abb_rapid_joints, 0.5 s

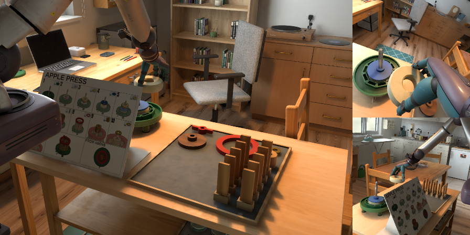R joints 34 49 28 97 37 2 -45, 639 -43 236, 6 28 -96, 99 -12 3, 96, tips 15 -11 123, 21 103 125, 4 103 125, -12 96 121, -28 97 106. Torso joints 841. Base. Camera -425 -663 651, 82 39 -41, 43 -90 1
MoveAbsJ [33.6,48.8,28.3,97.3,36.8,1.8,-45.3], vmax, fine, tool0;
g_MoveTo 96.0;
Set_thumb [14.7,-10.6,123.5];
Set_index [21.4,103.3,125.1];
Set_middle [3.8,103.2,125.5];
Set_ring [-12.2,96.5,121.4];
Set_little [-28.2,97.0,106.2];
Set_torso [840.9];
Set_base [0.0,0.0,0.0];

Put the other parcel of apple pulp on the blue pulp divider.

MoveAbsJ [4.9,49.9,6.1,80.8,44.4,12.6,-32.9], vmax, fine, tool0;
g_MoveTo 83.4;
Set_thumb [16.7,26.4,127.5];
Set_index [18.9,82.7,129.1];
Set_middle [4.5,89.4,125.4];
Set_ring [-11.6,93.0,121.7];
Set_little [-28.2,97.1,106.4];
Set_base [-0.1,-0.2,0.0];
